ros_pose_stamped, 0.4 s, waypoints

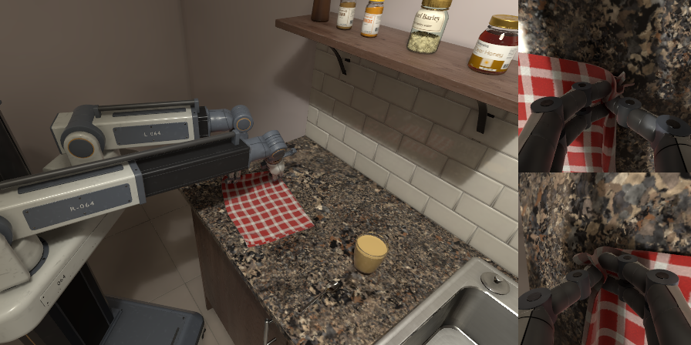R 540 432 34, -4 54 -84, 61 -65 -46, 0, tips 0 -11 144, 12 2 146, -12 2 145. L 398 347 43, -18 -2 -98, -51 86 8, 0, tips 0 9 144, 12 -2 145, -12 -2 146. Camera 646 -485 744, -14 78 -61, 98 19 2
right_pose: {position: {x: 0.5402, y: 0.4315, z: 0.0343}, orientation: {x: -0.906, y: -0.312, z: -0.070, w: 0.276}}
right_gripper: {position: 0.0000}
right_thumb: {thumb_x: 0.0000, thumb_y: -0.0105, thumb_z: 0.1442}
right_index: {index_x: 0.0115, index_y: 0.0023, index_z: 0.1458}
right_middle: {middle_x: -0.0115, middle_y: 0.0021, middle_z: 0.1452}
left_pose: {position: {x: 0.3978, y: 0.3466, z: 0.0433}, orientation: {x: 0.265, y: -0.960, z: -0.016, w: 0.091}}
left_gripper: {position: 0.0000}
left_thumb: {thumb_x: 0.0000, thumb_y: 0.0087, thumb_z: 0.1438}
left_index: {index_x: 0.0115, index_y: -0.0016, index_z: 0.1451}
left_middle: {middle_x: -0.0115, middle_y: -0.0018, middle_z: 0.1456}

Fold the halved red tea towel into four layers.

right_pose: {position: {x: 0.5403, y: 0.4319, z: 0.0423}, orientation: {x: -0.906, y: -0.313, z: -0.071, w: 0.276}}
right_gripper: {position: 0.0397}
right_thumb: {thumb_x: 0.0000, thumb_y: -0.0291, thumb_z: 0.1455}
right_index: {index_x: 0.0115, index_y: 0.0285, index_z: 0.1462}
right_middle: {middle_x: -0.0115, middle_y: 0.0273, middle_z: 0.1470}
left_pose: {position: {x: 0.3977, y: 0.3465, z: 0.0432}, orientation: {x: 0.265, y: -0.960, z: -0.016, w: 0.092}}
left_thumb: {thumb_x: 0.0000, thumb_y: -0.0203, thumb_z: 0.1248}
left_index: {index_x: 0.0115, index_y: 0.0194, index_z: 0.1327}
left_middle: {middle_x: -0.0115, middle_y: 0.0218, middle_z: 0.1312}
